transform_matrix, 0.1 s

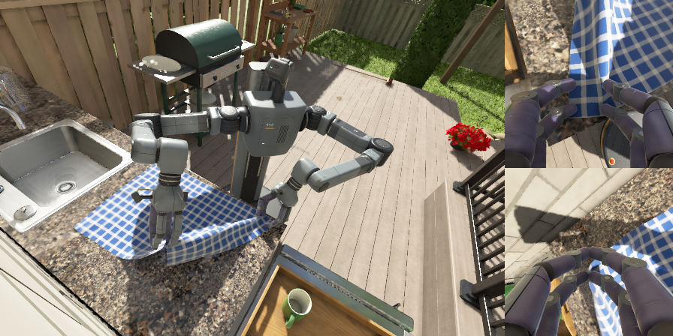R 636 -535 192, 54 -20 -82, -83 -31 -47, 0, tips 22 -5 176, 22 8 177, -22 7 176, -22 -10 178. L 510 -142 30, 20 -53 -82, -94 -35 0, 40, tips 22 30 176, 22 -29 176, -22 -29 176, -22 29 176. Camera 1010 -460 864, -66 28 -69, 25 96 14
right matrix: 0.165 -0.826 0.539 0.636 -0.929 -0.314 -0.196 -0.535 0.330 -0.468 -0.820 0.192; gripper: 0.000; thumb: 0.022 -0.005 0.176; index: 0.022 0.008 0.177; middle: -0.022 0.007 0.176; ring: -0.022 -0.010 0.178
left matrix: 0.292 -0.935 0.200 0.510 -0.768 -0.354 -0.534 -0.142 0.570 0.003 -0.822 0.030; gripper: 0.040; thumb: 0.022 0.030 0.176; index: 0.022 -0.029 0.176; middle: -0.022 -0.029 0.176; ring: -0.022 0.029 0.176

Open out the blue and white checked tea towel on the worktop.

right matrix: 0.168 -0.826 0.538 0.621 -0.930 -0.314 -0.192 -0.551 0.328 -0.468 -0.821 0.169; thumb: 0.022 0.020 0.162; index: 0.022 -0.029 0.154; middle: -0.022 -0.030 0.154; ring: -0.022 0.030 0.154
left matrix: 0.293 -0.935 0.200 0.510 -0.769 -0.355 -0.533 -0.142 0.569 0.003 -0.822 0.029; middle: -0.022 -0.032 0.177
